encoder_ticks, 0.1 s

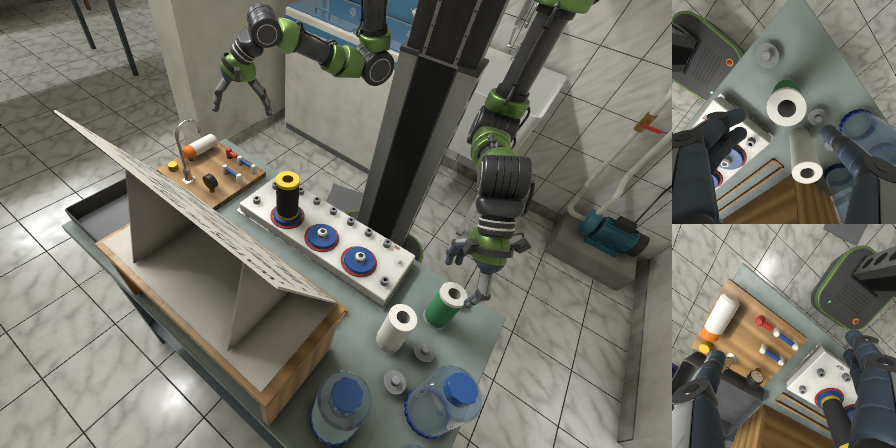R joints 36 -19 134 -11 -76 -165, 319 -419 203, 0 0 -100, -61 79 0, 126, tips 0 -75 145, 12 74 146, -12 74 146. L joints 8 -2 115 -17 -77 -155, 489 309 180, 0 -1 -100, 82 57 -1, 82, tips 0 51 145, 12 -49 146, -12 -49 146. Torso joints 741. Base. Camera 971 207 750, -60 -25 -76, -51 85 12
2460,1835,3570,1928,1178,168,126,0,-75,145,12,74,146,-12,74,146,2141,2022,3356,1858,1176,288,82,0,51,145,12,-49,146,-12,-49,146,741,0,0,2048

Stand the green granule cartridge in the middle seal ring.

2460,1835,3570,1928,1178,168,126,0,-75,145,12,74,146,-12,74,146,2152,2013,3318,1857,1227,291,83,0,51,145,12,-49,146,-12,-49,146,741,0,0,2048
